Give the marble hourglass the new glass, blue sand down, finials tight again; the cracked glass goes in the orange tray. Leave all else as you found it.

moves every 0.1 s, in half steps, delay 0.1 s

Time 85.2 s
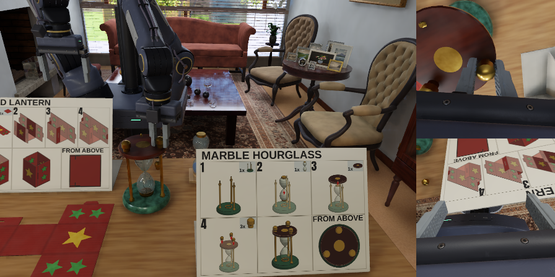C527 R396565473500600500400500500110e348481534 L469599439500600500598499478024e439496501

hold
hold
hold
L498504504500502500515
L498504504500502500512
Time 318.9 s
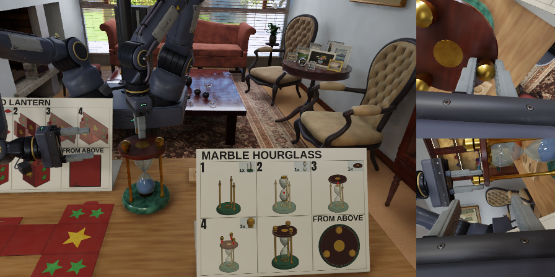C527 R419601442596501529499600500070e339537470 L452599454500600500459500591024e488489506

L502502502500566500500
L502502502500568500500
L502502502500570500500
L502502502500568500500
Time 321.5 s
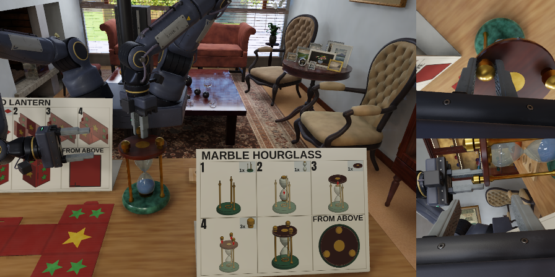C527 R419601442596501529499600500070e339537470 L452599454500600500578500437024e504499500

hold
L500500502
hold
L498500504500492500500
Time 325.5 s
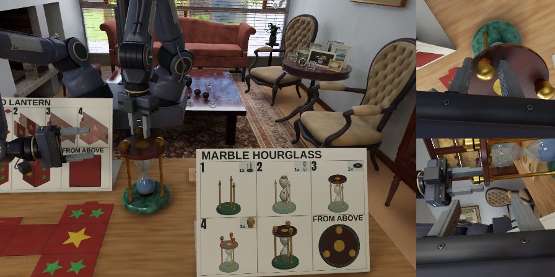C527 R419601442596501529499600500070e339537470 L452599454500600500591500459036e455484514

hold
L502500504
L500500502500502500464
hold
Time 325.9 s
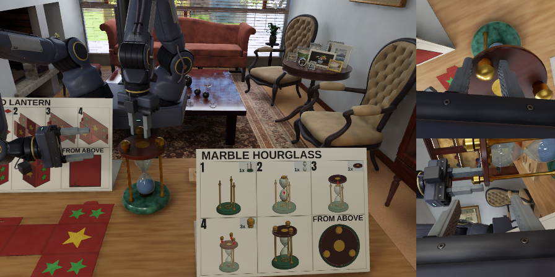C527 R419601442596501529499600500070e339537470 L452599454500600500592500460036e455485514

hold
hold
hold
hold
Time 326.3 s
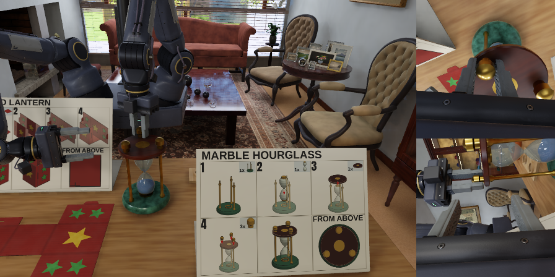C527 R419601442596501529499600500070e339537470 L452599454500600500591500459024e455485514

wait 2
L502500504498514498500
L502502504498530498500
L502502504500548500500
L502502504500560500500
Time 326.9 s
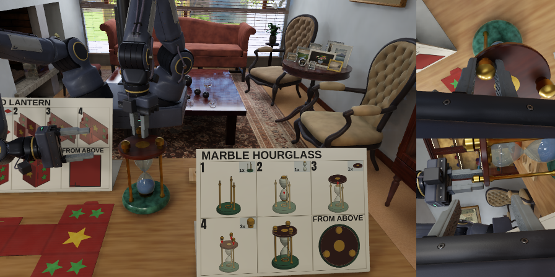C527 R419601442596501529499600500070e339537470 L452599454500600500588500453024e456484514

L502502504500570500500
L502502504500570500500
L502502504500568500500
L502502504500570500500
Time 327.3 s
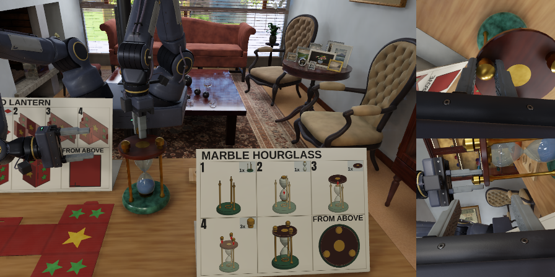C527 R419601442596501529499600500070e339537470 L452599454500600500554500416024e461484512

L502502504500570500500
L502502504500568500500
L502502504500568500500
L502502504500568500500
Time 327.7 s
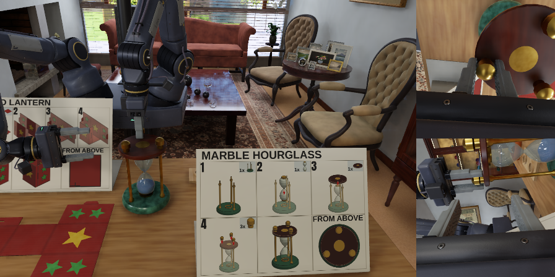C527 R419601442596501529499600500070e339537470 L452599454500600500510500401024e467484511

L502502502500568500500
L502502502500568500500
L502502502500568500500
L502502502500568500500
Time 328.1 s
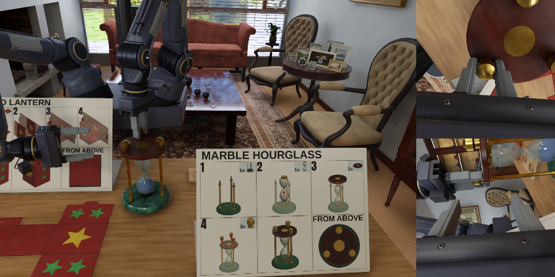C527 R419601442596501529499600500070e339537470 L452599454500600500454500411024e472485510

L502502502500568500500
L502502502500568500500
L502502502500566500500
L502502502500568500500
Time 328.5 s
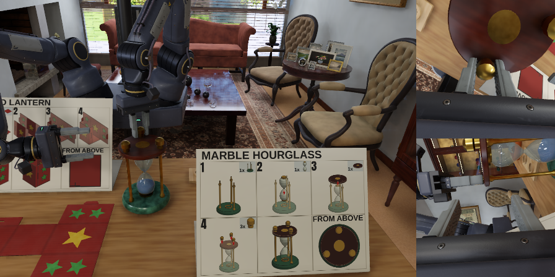C527 R419601442596501529499600500070e339537470 L452599454500600500416500445024e476485509

L502500500500568500500
L502500500500570500500
L502500500500568500500
L502500500500568500500
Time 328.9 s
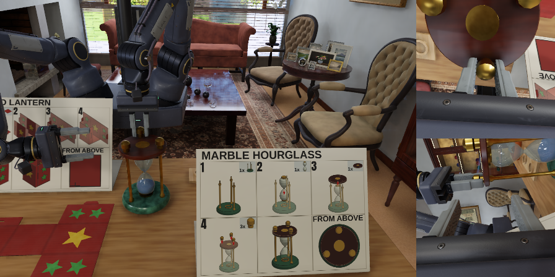C527 R419601442596501529499600500070e339537470 L452599454500600500400500493024e480486508

L500500500500570500500
L500500500500570500500
L500500500500568500500
L500500500500566500500
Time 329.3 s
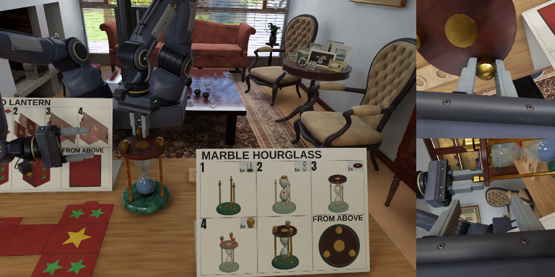C527 R419601442596501529499600500070e339537470 L452599454500600500410500544024e484487507

L500500500500568500500
L500500500500570500500
L500500500500568500500
L500500502500568500500
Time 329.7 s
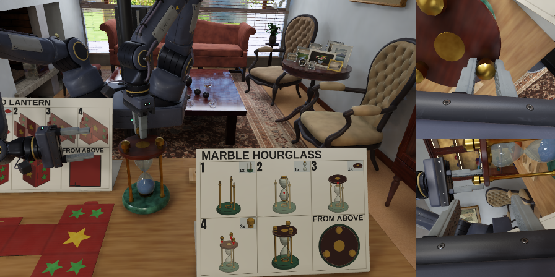C527 R419601442596501529499600500070e339537470 L453599454500600500443500582024e487489506

L500500502500568500500
L500500502500568500500
L500500502500570500500
L500500502500568500500
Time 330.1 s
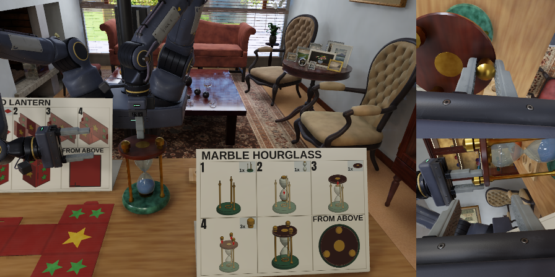C527 R419601442596501529499600500070e339537470 L452599454500600500491500600024e490490505

L500500502500568500500e517526465
L500502502500570500500
L500502504500568500500
L500502504500568500500
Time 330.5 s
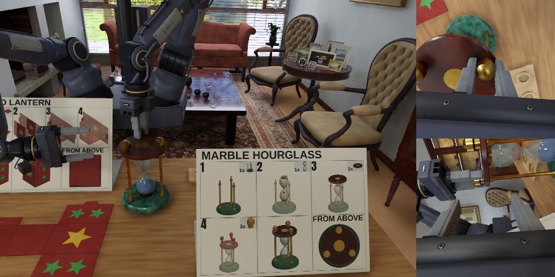C527 R419601442596501529499600500070e339537470 L452599454500600500542500591024e494492504

L500502504500568500500
L500502504500568500500
L500502504500568500500
L500500504500564500500
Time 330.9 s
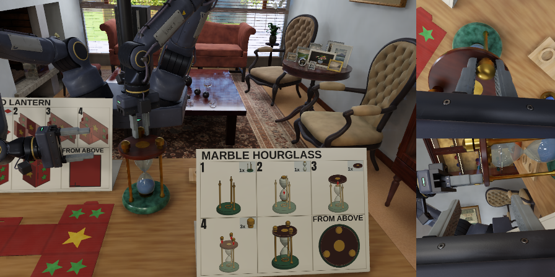C527 R419601442596501529499600500070e339537470 L452599454500600500581500558024e497494503

L500500504500540500500
hold
hold
L500502504500510500500
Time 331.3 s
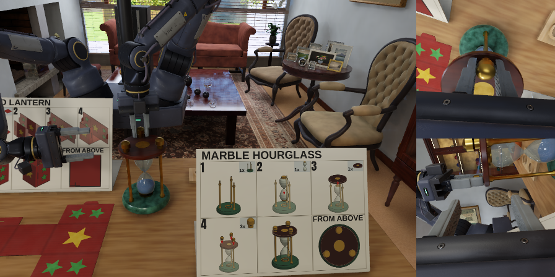C527 R419601442596501529499600500070e339537470 L452599454500600500595500531024e499495502

L500502504500522500500
L502502504500526500500
L502502504500526500500
L502500504500526500500
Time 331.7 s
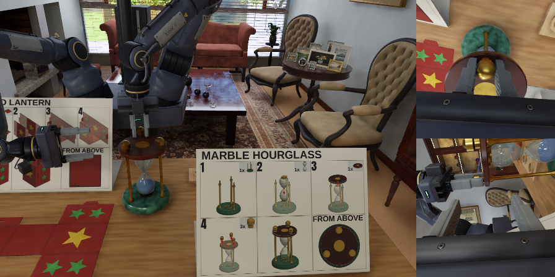C527 R419601442596501529499600500070e339537470 L452599454500600500598500519024e500496502

L502500504500524500500
L502500504500516500500
hold
hold
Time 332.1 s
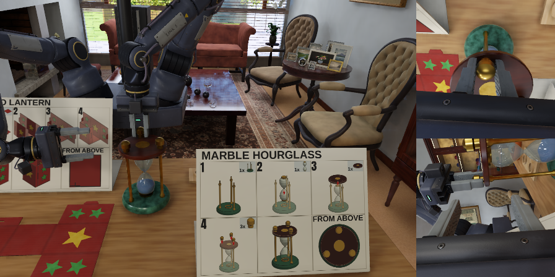C527 R419601442596501529499600500070e339537470 L452599454500600500600500502024e501496502

L502500504500510500500
L502500504500522500500
L502500504500526500500
L502500504500526500500
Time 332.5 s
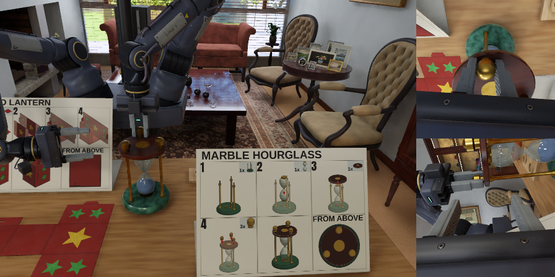C527 R419601442596501529499600500070e339537470 L452599454500600500600500494024e502497501

L502500504500528500500
L502500502500526500500
L502500502500516500500
hold
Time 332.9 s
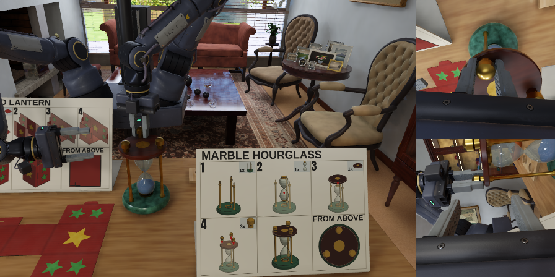C527 R419601442596501529499600500070e339537470 L452599454500600500597500477024e503498501

hold
L502500502500512500500
L502500502500524500500
L502500502500528500500
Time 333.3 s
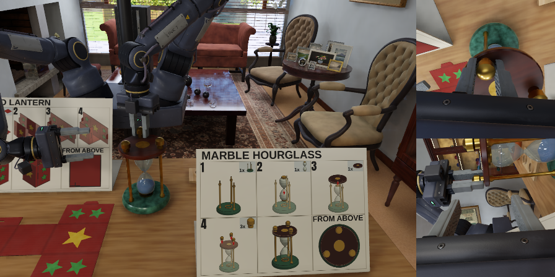C527 R419601442596501529499600500070e339537470 L452599454500600500595500470024e503498501

L502500504500528500500
L502500504498530500500
L502500504498528500500
L502500502500516500500
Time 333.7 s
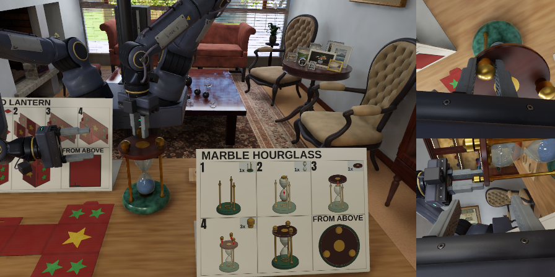C527 R419601442596501529499600500070e339537470 L452599454500600500587500452024e504499500

hold
L502500502500502500500
hold
L500500502500500500514
hold
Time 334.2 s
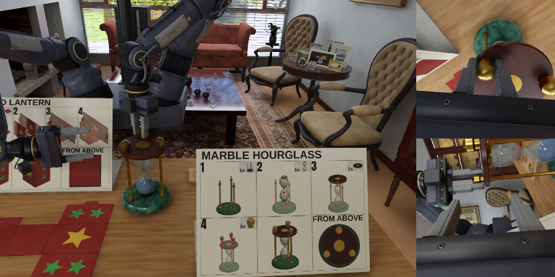C527 R419601442596501529499600500070e339537470 L452599454500600500584500445024e505499500

hold
hold
L500496502
L500478502
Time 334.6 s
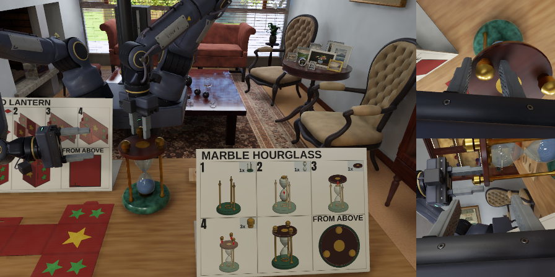C527 R419601442596501529499600500070e339537470 L452599454500600500584500445038e505499500

L500458502
L500448504
L500452504
L498470502
